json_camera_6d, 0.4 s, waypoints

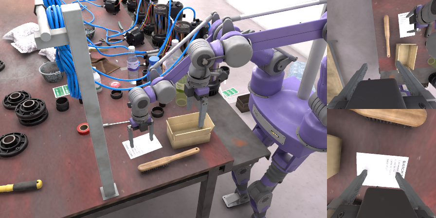R -94 140 1275, -1 75 66, -89 29 -34, 80. L 108 20 1009, -1 75 66, -37 -61 70, 80. Camera 972, 0 -75 -66
{"right": {"position": [-0.094, 0.140, 1.275], "rotation": [0.448, 0.593, -0.669, -0.894, 0.292, -0.340], "gripper": 0.080}, "left": {"position": [0.108, 0.020, 1.009], "rotation": [-0.930, 0.239, -0.280, -0.368, -0.615, 0.698], "gripper": 0.080}}

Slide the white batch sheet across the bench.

{"right": {"position": [-0.094, 0.146, 1.281], "rotation": [0.448, 0.593, -0.669, -0.894, 0.292, -0.340], "gripper": 0.080}, "left": {"position": [0.108, 0.020, 1.009], "rotation": [-0.930, 0.239, -0.280, -0.368, -0.615, 0.698], "gripper": 0.080}}
